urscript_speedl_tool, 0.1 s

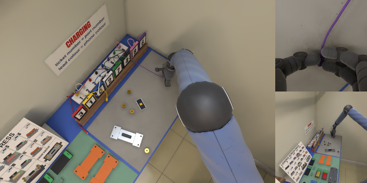R 191 1033 488, 0 99 11, 2 -11 99, 2, tips 0 -13 158, 15 9 160, -15 13 161. Base. Camera 1880, 1 94 35, 100 -1 0

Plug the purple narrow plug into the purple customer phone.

speedl(in_tool([-0.007, -0.008, 0.057, -0.18, -0.06, 0.22]), a=5)
rq_move(255)
set_thumb([0.000, 0.000, 0.000])
set_index([0.000, 0.000, 0.000])
set_middle([0.000, 0.000, 0.000])
set_base([0.000, 0.000, 0.00])
